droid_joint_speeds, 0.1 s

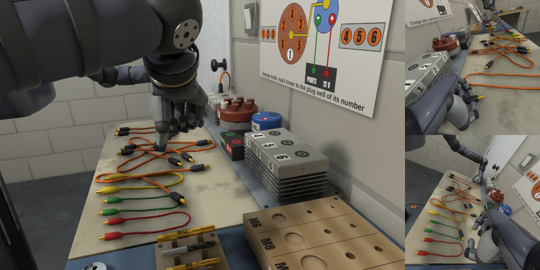R joints 35 82 -33 113 117 -74 -42, 390 -309 144, -16 6 -98, 34 94 0, 11, tips 17 28 106, 17 66 108, 6 43 74, -10 40 66, -21 39 59. L joints 35 46 -35 83 98 -82 -40, 481 229 -1, -37 -21 -90, -43 90 -4, 2, tips 17 -34 106, 19 -58 108, 7 -44 68, -9 -40 61, -21 -40 55. Torso joints 705. Base. Camera 372 -721 321, 18 91 -37, 98 -21 -6

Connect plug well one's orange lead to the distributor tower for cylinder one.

[0.00, 0.00, 0.00, 0.00, 0.00, 0.00, 0.00, 0.88, 0.000, 0.000, 0.000, 0.000, 0.000, 0.000, 0.000, 0.000, 0.000, 0.000, 0.000, 0.000, 0.000, 0.000, 0.000, 0.01, 0.00, 0.00, 0.01, 0.00, -0.01, 0.01, 1.00, 0.000, 0.000, 0.000, 0.000, 0.000, 0.000, 0.000, 0.000, 0.000, -0.005, -0.001, -0.009, -0.002, -0.001, -0.012, 0.000, 0.000, 0.000, 0.00]
